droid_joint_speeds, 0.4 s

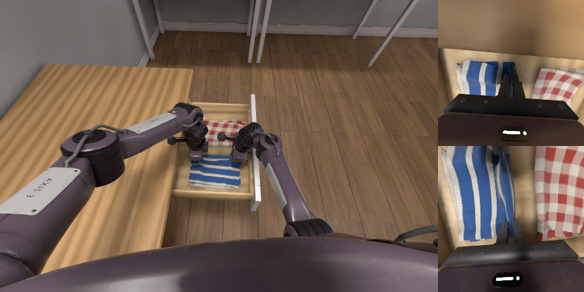R joints 14 -3 -2 69 -31 -70 -49, 541 -105 728, 16 23 -96, 98 -16 12, 10. L joints 62 1 -96 40 -60 -20 28, 559 43 730, 13 6 -99, 98 -14 12, 7. Torso joints 778. Base. Head -6 57. Camera 126 -8 1475, 53 -5 -84, -10 -100 0

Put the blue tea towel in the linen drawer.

[0.06, 0.00, 0.00, -0.09, 0.00, 0.02, -0.02, 0.95, 0.00, -0.09, 0.00, -0.19, 0.01, 0.06, -0.08, 0.96, 0.000, 0.000, 0.000, 0.000, 0.00, 0.00]
